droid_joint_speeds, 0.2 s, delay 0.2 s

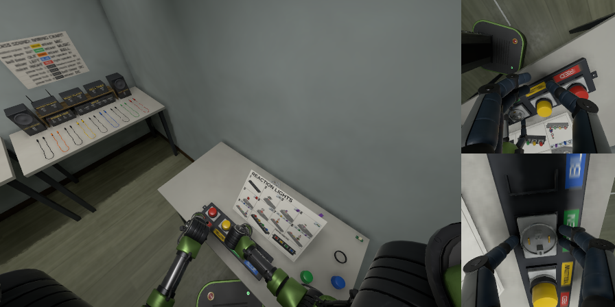R joints -39 -10 85 -39 -75 -85, 352 -80 36, -4 3 -100, -70 72 5, 64, tips 0 -40 145, 12 41 147, -12 41 146. L joints -26 -18 108 -25 -58 -138, 383 120 132, -1 0 -100, 99 16 -1, 24, tips 0 21 146, 12 -19 146, -12 -20 147. Torso joints 841. Base. Camera 109 -4 1025, 66 -4 -75, -6 -100 0

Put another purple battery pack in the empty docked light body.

[0.50, -0.24, 0.89, 0.08, -0.33, -0.65, 0.48, 0.000, 0.016, -0.001, 0.000, -0.014, 0.000, 0.000, -0.014, 0.000, 0.00, 0.00, 0.00, 0.00, 0.00, 0.00, 0.81, 0.000, 0.000, 0.000, 0.000, 0.000, 0.000, 0.000, 0.000, 0.000, 0.000, 0.000, 0.000, 0.00]
